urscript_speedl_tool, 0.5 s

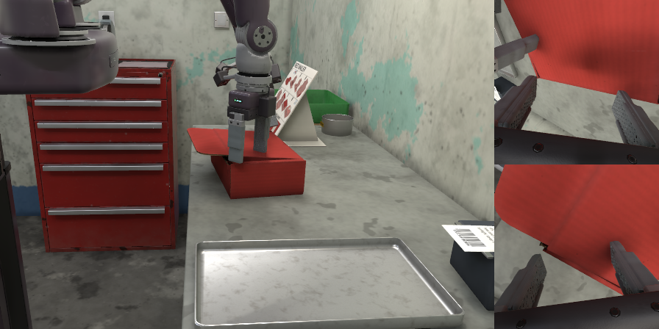R 11 262 862, -3 100 1, 54 1 84, 80. L 58 222 1018, 22 81 -54, 16 52 84, 94. Base. Camera 358, 1 32 95, 100 -3 0

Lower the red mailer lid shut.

speedl(in_tool([0.000, 0.001, 0.000, 0.00, 0.00, 0.00]), a=5) # right
rq_move(38) # right
speedl(in_tool([-0.064, 0.001, 0.070, 0.26, 0.03, 0.47]), a=5) # left
rq_move(1) # left
set_base([0.000, 0.000, 0.000])
